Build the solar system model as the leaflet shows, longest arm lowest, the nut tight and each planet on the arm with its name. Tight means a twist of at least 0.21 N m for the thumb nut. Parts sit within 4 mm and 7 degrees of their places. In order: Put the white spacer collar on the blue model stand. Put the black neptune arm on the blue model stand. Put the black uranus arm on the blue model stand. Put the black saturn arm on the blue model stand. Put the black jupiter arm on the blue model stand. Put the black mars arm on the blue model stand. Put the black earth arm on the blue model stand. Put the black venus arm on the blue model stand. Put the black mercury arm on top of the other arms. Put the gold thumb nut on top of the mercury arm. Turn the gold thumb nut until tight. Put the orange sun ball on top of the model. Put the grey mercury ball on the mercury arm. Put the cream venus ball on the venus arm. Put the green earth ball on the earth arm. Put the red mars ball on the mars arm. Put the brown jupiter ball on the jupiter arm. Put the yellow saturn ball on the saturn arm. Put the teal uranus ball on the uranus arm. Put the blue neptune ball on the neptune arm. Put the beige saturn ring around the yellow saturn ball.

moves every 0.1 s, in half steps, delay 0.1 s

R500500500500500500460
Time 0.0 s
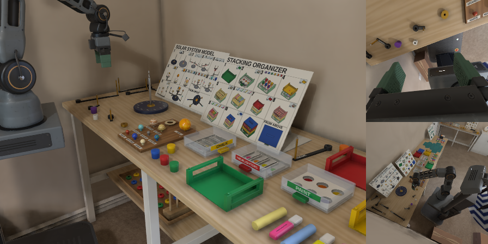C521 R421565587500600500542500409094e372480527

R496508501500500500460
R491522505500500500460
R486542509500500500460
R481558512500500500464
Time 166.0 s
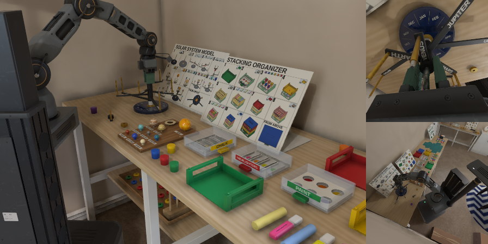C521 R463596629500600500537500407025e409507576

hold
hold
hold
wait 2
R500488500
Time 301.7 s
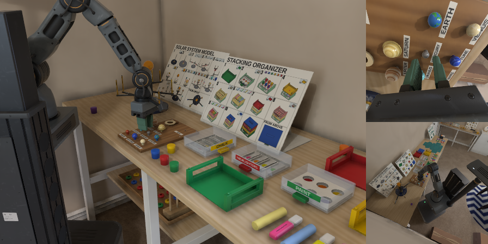C521 R466620543500600500449500414024e418500539

R500508500
R500506500
hold
hold
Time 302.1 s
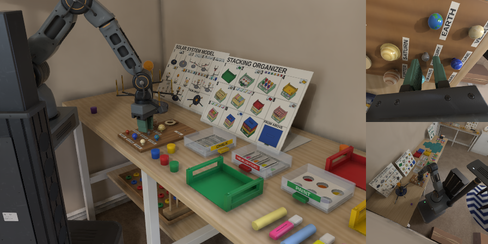C521 R466621543500600500449500414024e419501539

hold
R500504500
R500508500
R500512500
R500514500
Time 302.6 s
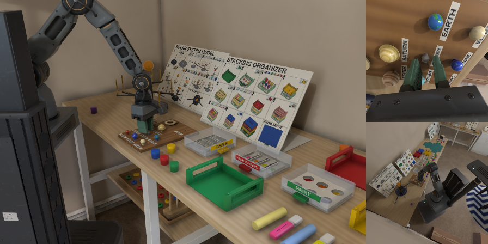C521 R466623543500600500449500414024e420501540

R500514500
R500512500
hold
hold
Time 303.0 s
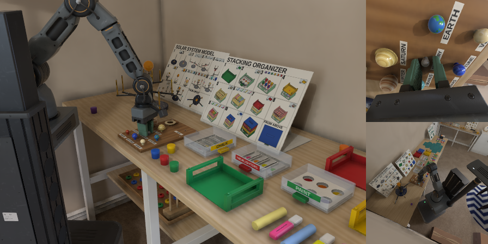C521 R466625543500600500449500414024e421503540

hold
R500500500500500500496
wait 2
R500500500500500500496
R500500500500500500496
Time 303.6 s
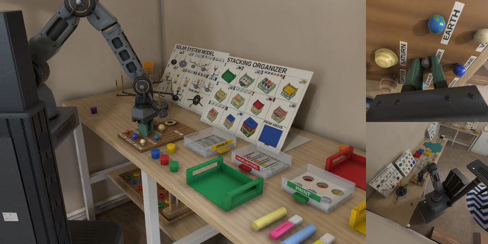C521 R466625543500600500449500414018e421503540

R500500500500500500496
R500500500500500500496
R500500500500500500496
hold
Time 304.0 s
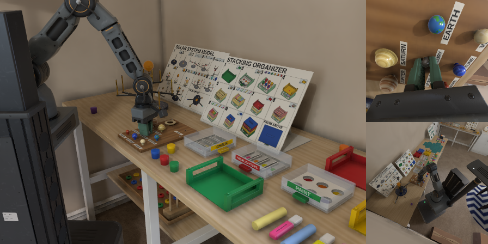C521 R466625543500600500449500414013e421503540

R500500500500500500497
R500500500500500500497
R500500500500500500497
R500500500500500500497
R500500500500500500497
R500500500500500500497
R500500500500500500497
R500500500500500500497
R500498500500500500497
R498494501500500500497
R498490501500500500497
R500486500500500500497
R500474500500500500505
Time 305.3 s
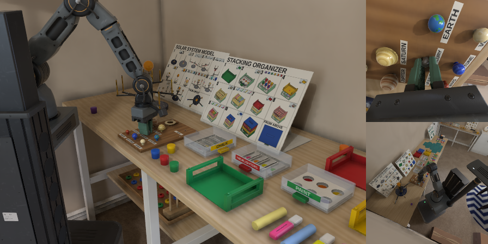C521 R466623543500600500449500414013e420502540

R502460499
R499448504
R498438513
R491434530
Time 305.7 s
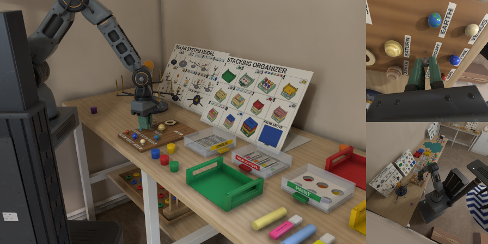C521 R466615544500600500449500414012e413496540

R483434553
R478438570
R478438576500502500500
R480438576
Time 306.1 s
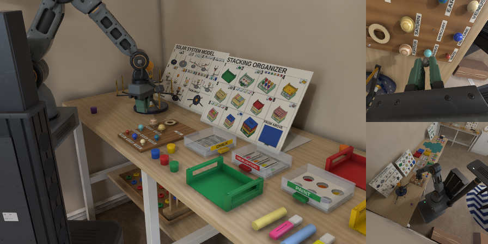C521 R462601555500600500449500414012e402490544

R480438577
R480440577
R483440579
R483444579501502502500
